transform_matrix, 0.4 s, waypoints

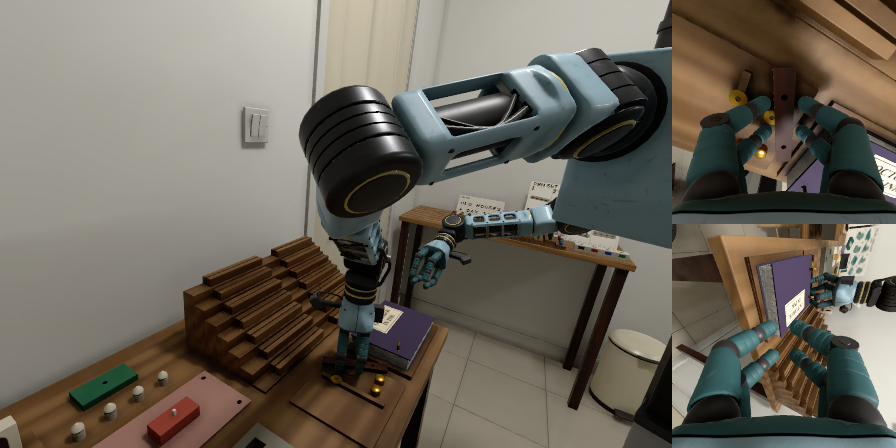R 407 32 90, -25 85 -47, -13 45 88, 12, tips 18 -14 131, 19 14 131, -19 14 131, -19 -14 131. L 306 333 24, 0 4 -100, 78 -63 -3, 27, tips 19 22 131, 19 -22 131, -19 -22 131, -19 22 131. Base. Camera -101 684 454, 78 -56 -28, -56 -83 8
right matrix: -0.960 -0.129 -0.247 0.407 -0.279 0.452 0.847 0.032 0.003 0.883 -0.470 0.090; gripper: 0.012; thumb: 0.018 -0.014 0.131; index: 0.019 0.014 0.131; middle: -0.019 0.014 0.131; ring: -0.019 -0.014 0.131
left matrix: 0.627 0.779 0.003 0.306 0.778 -0.626 0.045 0.333 0.037 -0.026 -0.999 0.024; gripper: 0.027; thumb: 0.019 0.022 0.131; index: 0.019 -0.022 0.131; middle: -0.019 -0.022 0.131; ring: -0.019 0.022 0.131
base: 0.000 0.000 0.000

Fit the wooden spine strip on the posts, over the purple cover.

right matrix: -0.960 -0.129 -0.247 0.406 -0.279 0.452 0.847 0.032 0.003 0.883 -0.470 0.090
left matrix: 0.627 0.779 0.002 0.306 0.778 -0.626 0.048 0.333 0.039 -0.028 -0.999 0.021; gripper: 0.026; thumb: 0.019 0.020 0.131; index: 0.019 -0.019 0.131; middle: -0.019 -0.019 0.131; ring: -0.019 0.019 0.131
